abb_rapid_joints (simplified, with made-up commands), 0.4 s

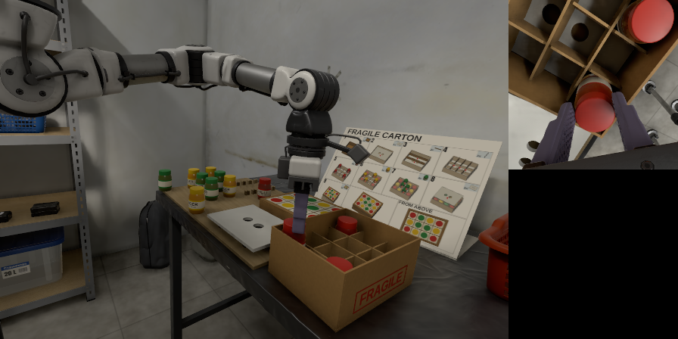R joints -23 104 98 112 80 78 -41, 625 -249 114, 0 0 -100, -73 -68 0, 40. Torso joints 597. Base. Camera 300 -546 302, 58 79 -22, 81 -58 6
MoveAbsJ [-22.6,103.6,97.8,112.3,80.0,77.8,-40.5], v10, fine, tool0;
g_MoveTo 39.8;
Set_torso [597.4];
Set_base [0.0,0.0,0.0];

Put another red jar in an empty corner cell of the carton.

MoveAbsJ [-22.6,103.4,98.2,112.6,80.4,77.5,-40.7], v10, fine, tool0;
g_MoveTo 0.2;
